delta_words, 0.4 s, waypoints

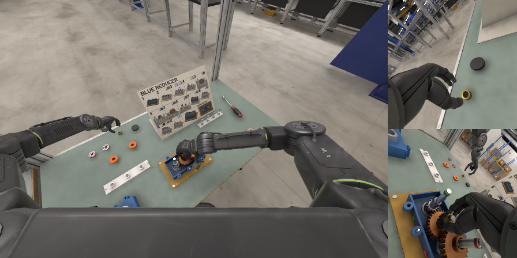R -45 593 243, 1 100 1, -91 1 41, 18, tips 12 24 105, 20 54 105, 5 55 105, -9 36 47, -18 35 42. L -462 633 431, 0 100 0, -16 0 -99, 36, tips 12 -15 105, 20 -64 105, 6 -64 105, -8 -33 56, -18 -33 50. Base. Head 0 56. Camera 1548, 0 83 56, 100 0 0

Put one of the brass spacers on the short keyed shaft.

R down 3 tipleft 1 close 15t500508498i500497500m500496498r500499500l500500500 L right 1 down 4 close 1t500500500i500500500m501500500r500500500l500500499 B500500500 E499500
